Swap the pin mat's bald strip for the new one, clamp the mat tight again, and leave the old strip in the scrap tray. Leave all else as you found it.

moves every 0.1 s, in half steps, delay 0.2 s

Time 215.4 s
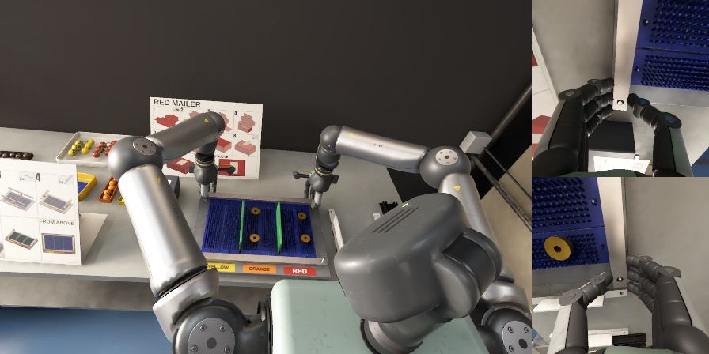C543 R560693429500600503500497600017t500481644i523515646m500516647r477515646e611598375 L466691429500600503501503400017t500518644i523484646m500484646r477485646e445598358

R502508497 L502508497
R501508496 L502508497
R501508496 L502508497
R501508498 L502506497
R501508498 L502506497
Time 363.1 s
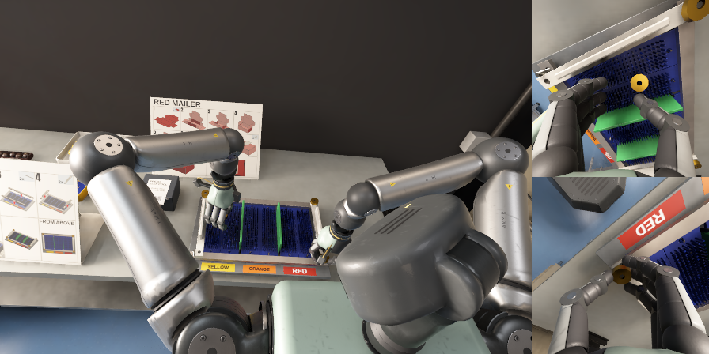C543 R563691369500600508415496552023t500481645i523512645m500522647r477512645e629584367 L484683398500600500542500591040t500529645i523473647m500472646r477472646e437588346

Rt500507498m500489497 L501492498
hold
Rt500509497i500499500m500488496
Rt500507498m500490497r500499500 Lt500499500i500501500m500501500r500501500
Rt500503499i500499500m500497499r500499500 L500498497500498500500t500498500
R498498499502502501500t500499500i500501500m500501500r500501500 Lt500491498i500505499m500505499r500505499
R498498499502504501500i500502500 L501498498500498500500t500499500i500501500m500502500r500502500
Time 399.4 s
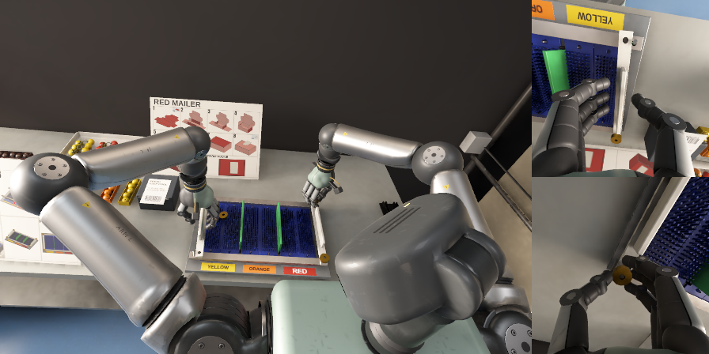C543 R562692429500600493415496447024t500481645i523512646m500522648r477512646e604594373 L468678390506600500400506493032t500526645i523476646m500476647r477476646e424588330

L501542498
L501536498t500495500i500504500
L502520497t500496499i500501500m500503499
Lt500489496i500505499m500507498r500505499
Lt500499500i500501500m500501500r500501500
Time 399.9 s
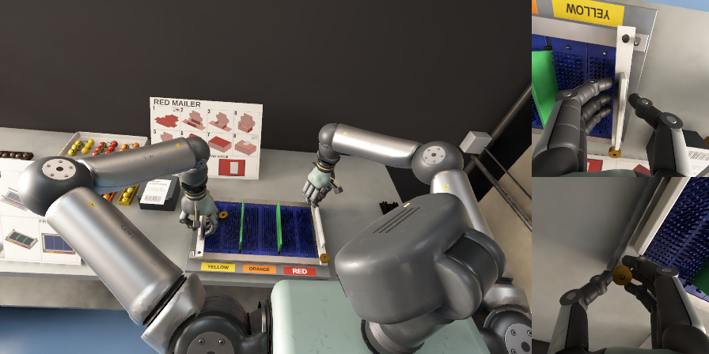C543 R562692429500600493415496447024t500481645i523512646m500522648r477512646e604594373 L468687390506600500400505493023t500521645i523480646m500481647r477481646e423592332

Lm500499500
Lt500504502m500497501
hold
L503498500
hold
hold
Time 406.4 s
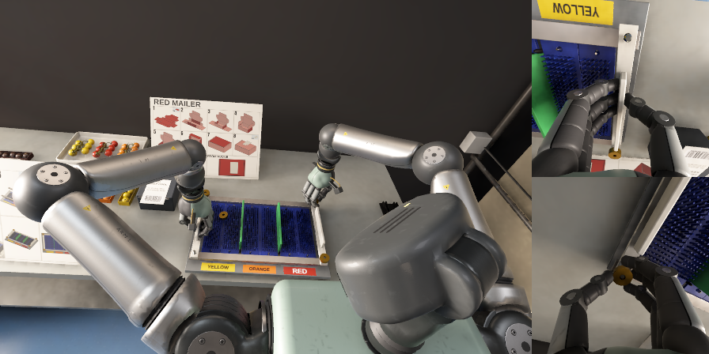C543 R562692429500600493415496447023t500482645i523510645m500523648r477510645e604594373 L466689390505600502400505498002t500511645i523492646m500492646r477492647e421594331

Rt500506498i500501500r500501500 Le496512502
Rt500505499i500502501m500490498r500502501
Rt500504499 L501498498502500501500
hold
Rt500503498m500491497r500502500 Lr500521489
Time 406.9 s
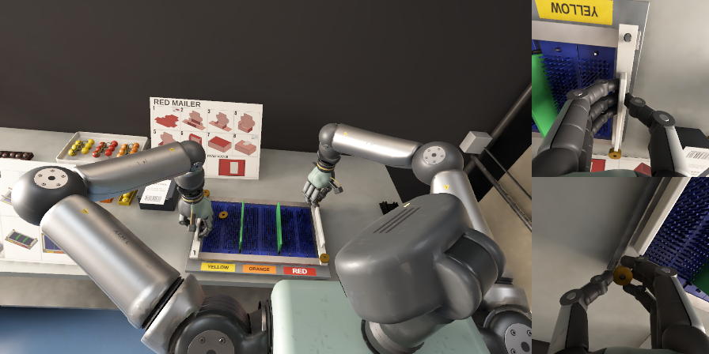C543 R562692429500600493415496447024t500482645i523510645m500523648r477510645e604595373 L466689390505600503400505498002t500511645i523492646m500492646r477492647e420595330

Rt500502499i500502500 L502498497500500500500t500486494i500508497m500509496r500511495
Ri500502501m500492498r500502501 L502498497500502500500t500499500i500500501m500501500r500501500
Rt500504499i500501500m500491497r500501500 Lt500501500i500499500m500499500r500499500
Rt500507498i500499500m500490497r500499500 L501500498500502500500
Rt500510497i500497499m500488497r500496499 L501490498t500500499i500499499m500499499r500499499
Ri500497499 L502474497500498500500t500501499
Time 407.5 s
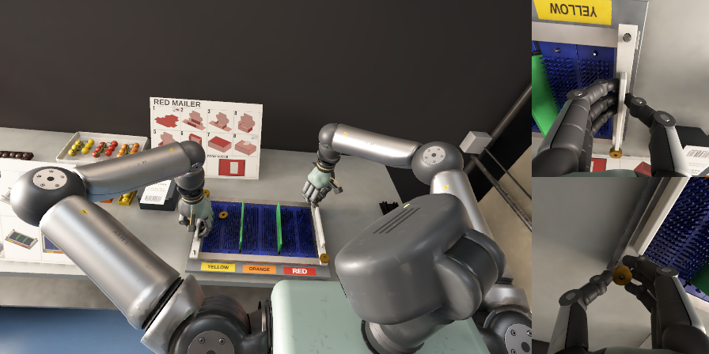C543 R562692429500600493415496447024t500481645i523512646m500522648r477513646e604595373 L466689390505600504400505500005t500513645i523491647m500491647r477491647e420595330

Rr500498499 L506458502500506500500t500504500i500495500m500495500r500495500
Rt500507498m500489497 L514450508499526502500t500509499i500491500m500491500r500491500
Rt500505498i500501500m500490497r500502500 L524458518499550502500t500512500i500489500m500488500r500488500e533464525
Rt500503499i500502501m500491498r500503501 L531478529499572502500t500512500i500488500m500488500r500487500e544464538
Rt500502499i500503501 L537490534500588503500i500490500m500490500
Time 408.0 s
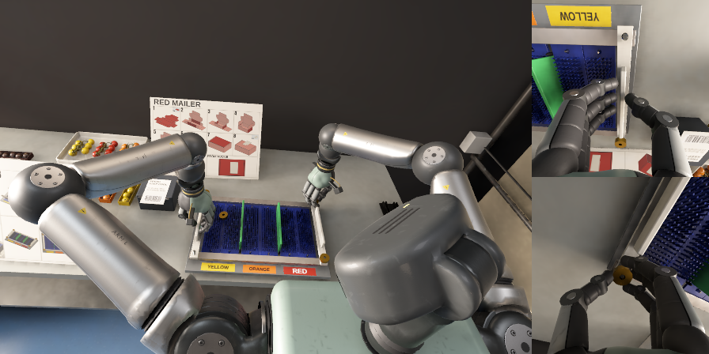C543 R562692429500600493415496447023t500482645i523509645m500523648r477509645e604595373 L467681391505600503401505509013t500517645i523486647m500486646r477486647e422592330

Rt500503499 L539496535500592503500i500494500r500494500
Rt500504499i500501500m500491497 L540498533500594503500t500502500m500497500
Rt500506498i500499500m500490497 L539498532502592504500e556476543
Rr500499500 L535500530503586502500e546488538
Rt500507498m500489497 L534500528503580502500e534504534
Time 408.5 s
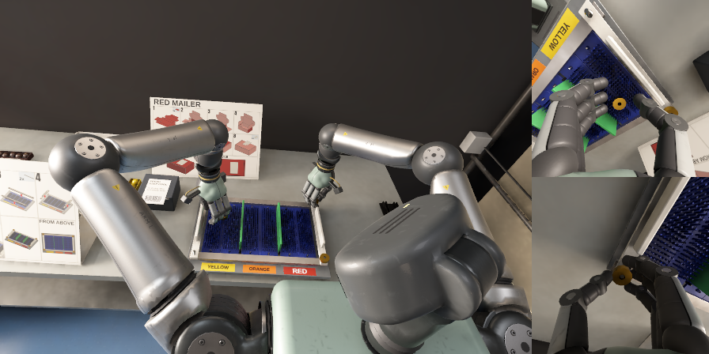C543 R562692429500600493415496447024t500481645i523512646m500522648r477512646e604595373 L476678400503600499437503577038t500528645i523474647m500473646r477473647e434585341

Rm500490497 L525504519502562501500
Rt500506498 L516506512502540501500
Rt500505499 L508506506503520500500
Rt500504499i500501500m500491497r500501500 L504502501
Rt500503499
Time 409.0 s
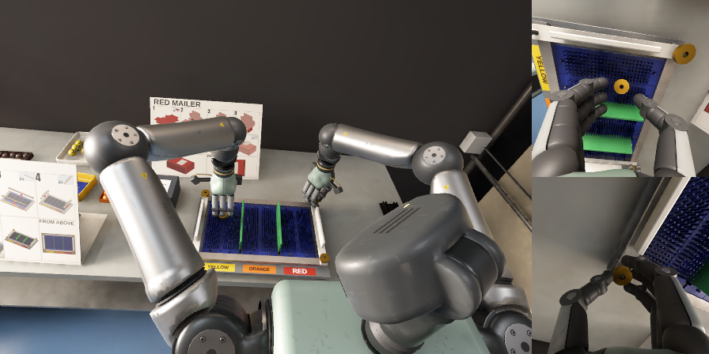C543 R562692429500600493415496447023t500481645i523511646m500522648r477511646e604595373 L483680407500600499496501600038t500529645i523473647m500473646r477473647e443583349

L502498497500500500500
Rt500503499i500501500m500492498r500501500
Rt500504499m500491498 L502504497t500499500
Rt500506498i500499500m500490497r500499500 L502516497t500495499i500502500m500502500r500502500
Rm500489497 L501528498t500499500i500501500m500501500r500501500e497532518
L501538498t500496499i500502500m500502500r500502500e494538518
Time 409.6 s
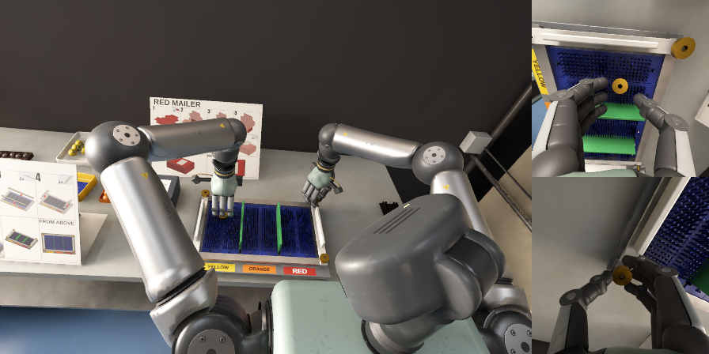C543 R562692429500600493415496447024t500481645i523512646m500522648r477512646e604595373 L484681407500600500500500600038t500529645i523473647m500473646r477473647e443584349

Rm500490497 L501538498t500501500i500501500r500501500e498530516
L502526497i500500501
Rt500504499 L502514497i500499500
Ri500501500m500491498r500501500
Lm500499500
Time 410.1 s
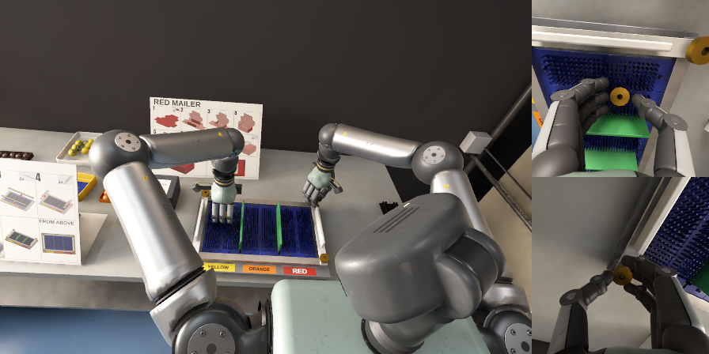C543 R562692429500600493415496447024t500481645i523511646m500522648r477511646e604594373 L484690407500600500499500600034t500526644i523475647m500475646r477475646e441590352

hold
Rt500503499
Rt500504499 Lt500497500i500503500m500503500r500503500
Lt500494500i500507500m500507500r500505500
Rm500490497 Lt500491500i500510500m500510500
Rm500491497 Lt500496500i500505500m500504500r500505500
Lt500501500i500505500m500499500r500505500
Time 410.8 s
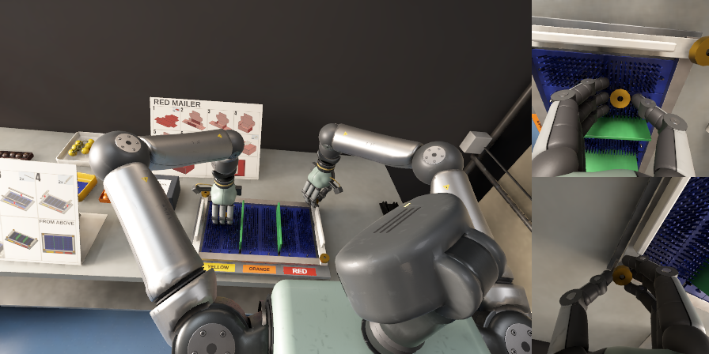C543 R562692429500600493415496447024t500481645i523512646m500522648r477512646e604594373 L484691407500600500499500600031t500525645i523477647m500477646r477477646e441591352

Lr500505500
Lt500486495i500507498m500509497r500505498
Lt500471487i500513494m500517494r500511495
Lt500463479i500518492m500523492r500516493
Lt500469482i500513494m500526490
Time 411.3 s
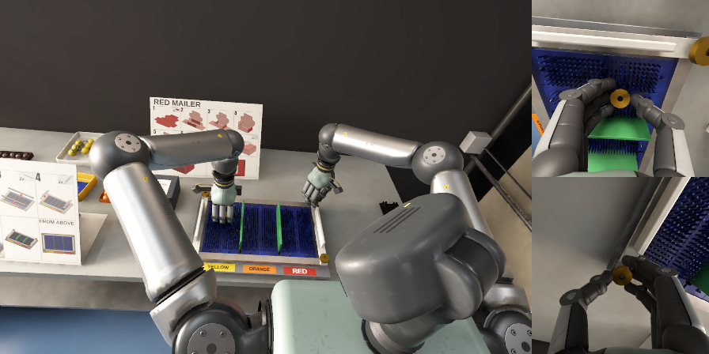C543 R562692429500600493415496447024t500481645i523512646m500522648r477512646e604594373 L484691407500600500499500600025t500522644i523485646m500479647r477484646e441591352

Rt500505498i500499500m500490497 L500494497t500478488i500507497m500534487
L494488498t500487495i500501501m500532490r500501501
L487486497t500493499i500497503m500530491r500496503
Rr500499500 L476492495t500496500i500495503m500528492r500494503
Rt500506498m500489497 L476500495t500499501i500493503m500525493r500493503
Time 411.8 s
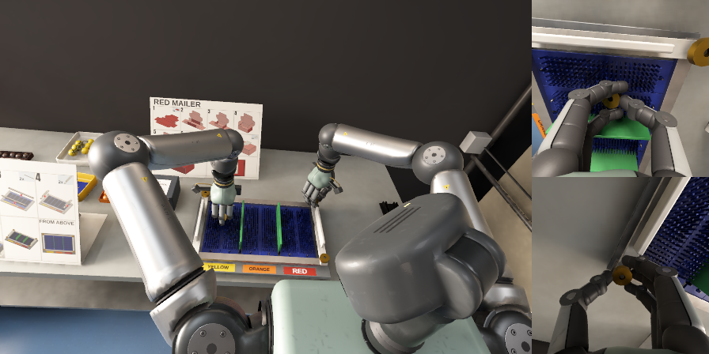C543 R562692429500600493415496447024t500481645i523511646m500522648r477512646e604594373 L483690407500600500499500600020t500506638i523501639m500469649r477499640e441591351

L484506495t500501501i500493503m500521494r500493503
L492506497t500501500i500493503m500517495r500493502
Rm500490498 Lt500501500i500494502m500514496r500494502
Li500495501m500512497r500495501
Li500497501
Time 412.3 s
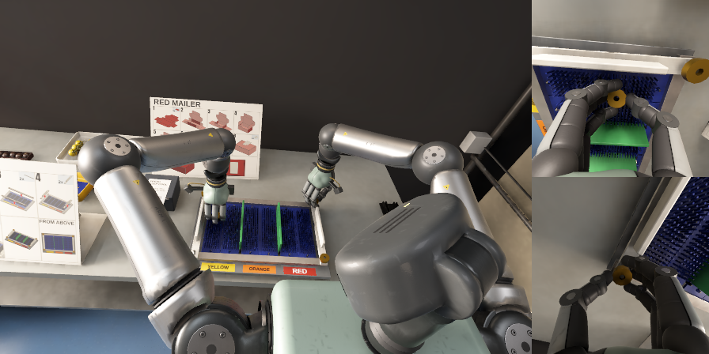C543 R562692429500600493415496447023t500481645i523511646m500522648r477511646e604594373 L478690406501600500500500600023t500515644i523493644m500475648r477491644e438591349

Rt500504499m500490497 L500502500t500494498i500501500m500515496r500501500
Rr500501500 L501498498t500491497m500516495
hold
hold
hold
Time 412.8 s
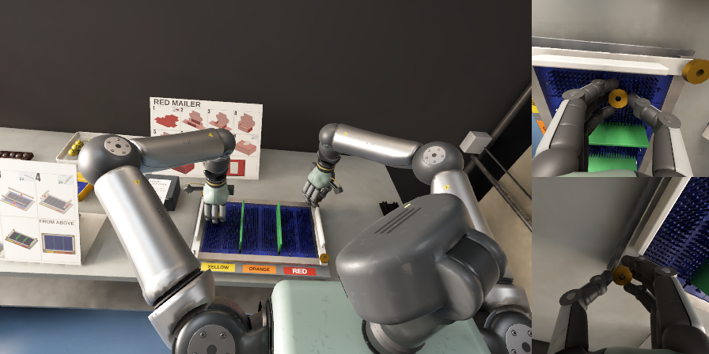C543 R562692429500600493415496447024t500481645i523511646m500522648r477511646e604595373 L478690406500600500499500600023t500518645i523489645m500477647r477486645e438591349

hold
hold
hold
hold
Ri500501500 Lt500494498m500511497
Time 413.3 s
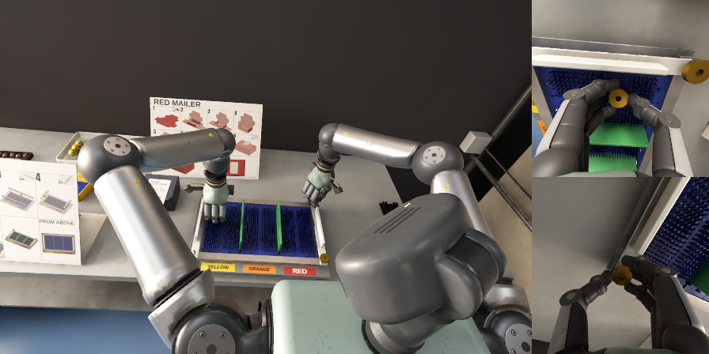C543 R562692429500600493415496447024t500481645i523511646m500522648r477512646e604594373 L478690406500600500499500600023t500518645i523490645m500478647r477488645e438591349

Rm500491497 Lt500498499m500503499
Rt500504499 Lt500501500m500499500
Li500499500r500499500
Rt500505499m500490497 Lt500501500i500498500m500499500r500498500
Rt500506498i500499500r500499500 Lt500501500
Lt500504500i500496500m500497500r500496500
Rt500505498 Lt500508500i500489501m500494500r500491501
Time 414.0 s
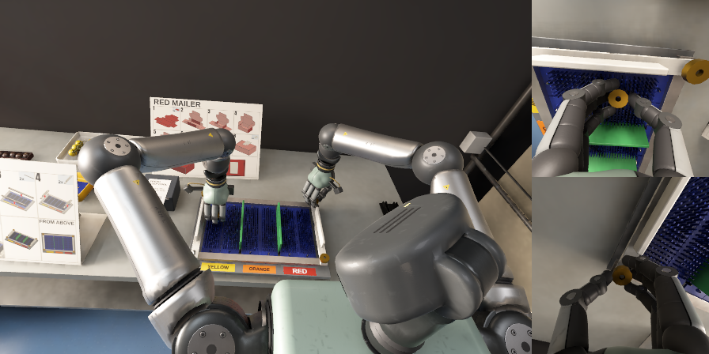C543 R562692429500600493415496447024t500481645i523512646m500522648r477512646e604594373 L478690406500600500499500600027t500520645i523489645m500476648r477486645e438591349

Lt500507500i500488501m500495499r500490501
Rt500504499i500501500m500491498r500501500 Li500490501m500498499r500492501
Rt500503499 Lt500502500i500494501m500501500
Lm500503500
Lm500503500
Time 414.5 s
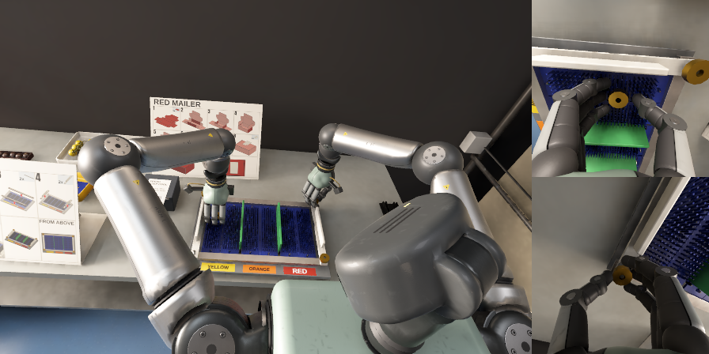C543 R562692429500600493415496447024t500481645i523511646m500522648r477511646e604594373 L478690406500600500499500600038t500527645i523477646m500471647r477476646e438591349

Rt500505499m500490497 Lr500499500
Ri500499500m500489497r500499500
Rt500506498
Rm500490497
Rt500504498
Rt500503499i500501500m500491497r500501500
Rt500502499
Rt500503499 L505500496
Rt500505498i500499500m500490497 L506502495
Rt500508498m500489497r500498500 L506500495
Rt500509497i500497499m500488497r500497499
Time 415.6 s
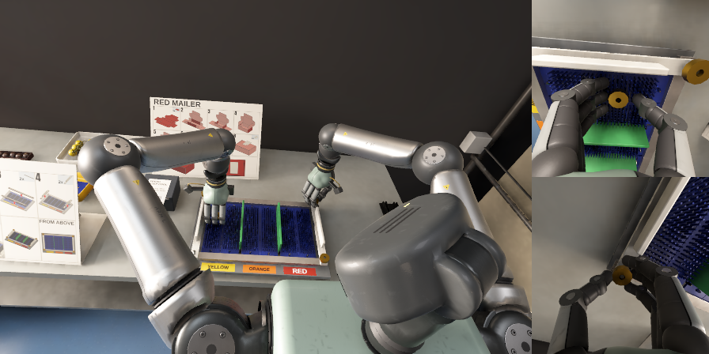C543 R562692429500600493415496447024t500481645i523512646m500522648r477512646e604594373 L478690406500600500499500600036t500527645i523475647m500474647r477475646e438591349

Rt500509497
Rt500508498m500489497 L501498498
Rt500505498i500501500m500490497r500501500 Lt500497500i500502500m500503500r500502500
Rt500504499r500502501 Lt500495500i500505500m500506500r500504500
Rt500503499i500502501m500491497 Lt500495500i500505500r500504500
Rt500503499i500502501r500502501 Lt500495500i500505500m500506500r500504500
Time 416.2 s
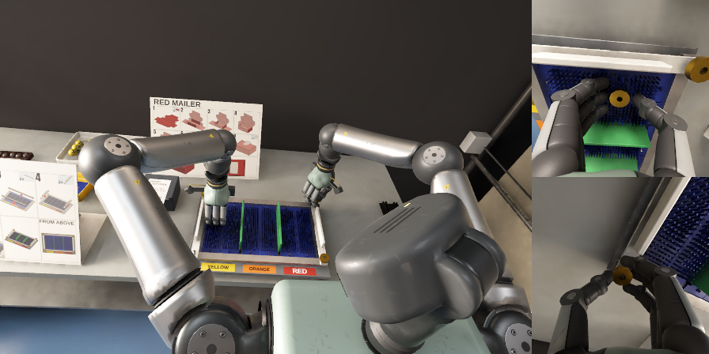C543 R562692429500600493415496447023t500482645i523509645m500523648r477510645e604594373 L479690406500600500499500600035t500527645i523475647m500474647r477475646e438591349

Lt500495500i500505500m500501500r500504500
Rm500491498 Lt500495500r500504500
Lt500500499i500503500r500504500
Rt500504499 Lt500491497i500504499m500508498r500503499
Lt500478490i500510496m500516495r500509496
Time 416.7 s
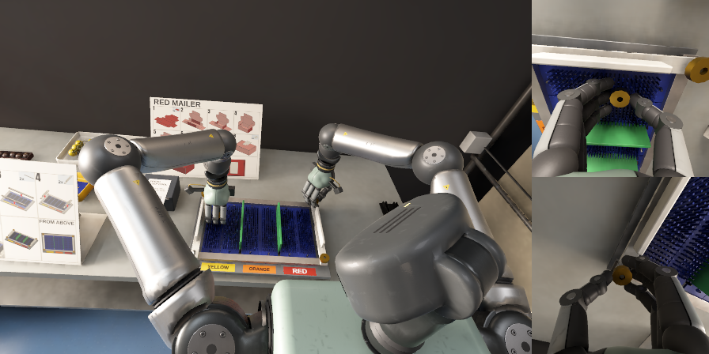C543 R562692429500600493415496447024t500481645i523511646m500522648r477512646e604594373 L478690406500600500499500600026t500521645i523482647m500478647r477481646e438591349

Lt500468483i500516493m500521492r500514494
L502494497t500472485i500512494
L502480497t500478489i500507497m500527490r500507498
Rt500503499 L502464497500498500500t500487495i500501501m500527492r500501501
L500452493500490500500t500492497i500498502m500526492r500498502
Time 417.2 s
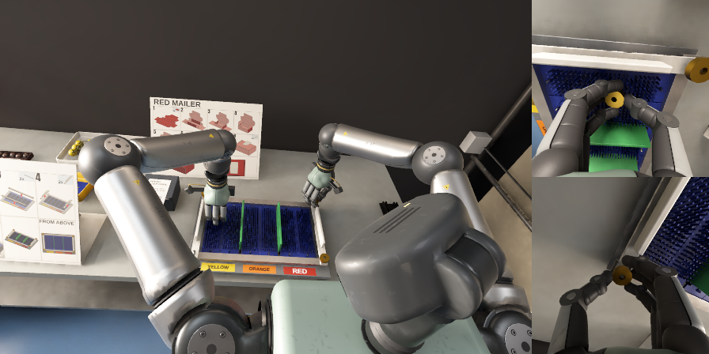C543 R562692429500600493415496447024t500481645i523511646m500522648r477512646e604594373 L478690406500600500499500600021t500512642i523495642m500473648r477492642e438591349

L498452486499478502500t500494498i500496502m500524493r500496502
L493468472499456502500t500497499i500495502m500522494r500495502
L489486459500434500500t500499500i500494503m500519495r500494502
L485494451500418500500t500499500i500494502m500517495r500494502e465512470
L484496448500412500500t500499500i500495502m500515496e467510470
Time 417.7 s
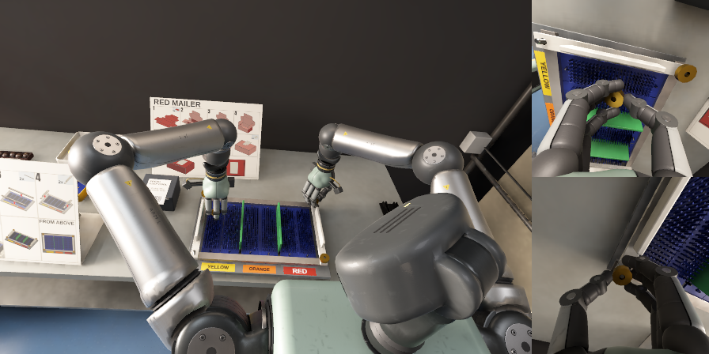C543 R562692429500600493415496447024t500481645i523511646m500522648r477512646e604594373 L478680403500600500481500598022t500512643i523495643m500473649r477493643e436588345

L486498446500408500500r500497501e467514467
L486498446500408500500m500515496e468512466
Rt500504499 L484496445499408502500t500494498e474504465
L484498445499408502500t500493498i500501500e475502463
L486498446500408500500e472510461
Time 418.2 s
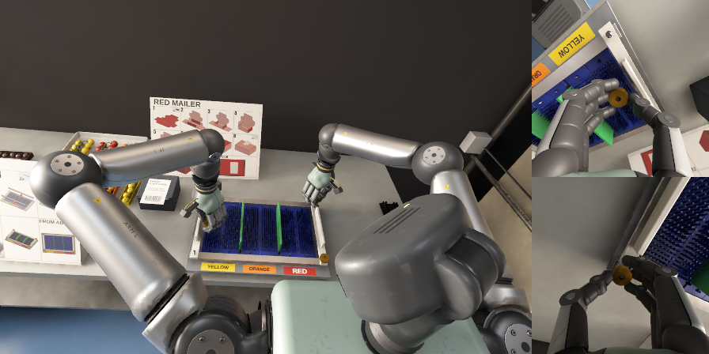C543 R562692429500600493415496447024t500481645i523511646m500522648r477512646e604594373 L473680390501600501420500560023t500518645i523489645m500477648r477487645e425591335

L486498446500410500500
L486498452500420500500
L490496460500432500500
Rt500503499 L493498470499450502500i500499500m500511497
L496498479499466502500t500493498
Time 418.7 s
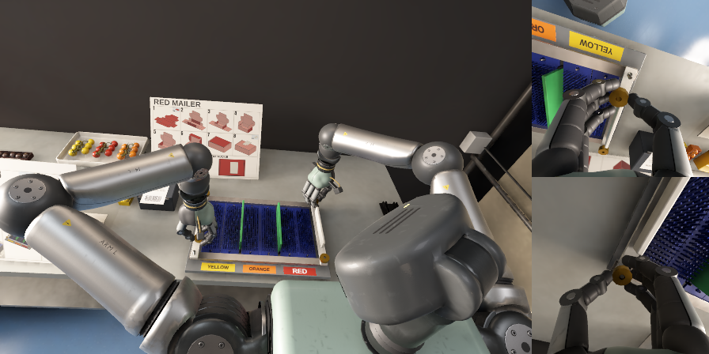C543 R562692429500600493415496447024t500481645i523511646m500522648r477512646e604595373 L468680375501600502404501472023t500519645i523489645m500478648r477487645e417595323

L500498490500484500500
Rm500492498 Lt500494498
Lm500512496
hold
hold
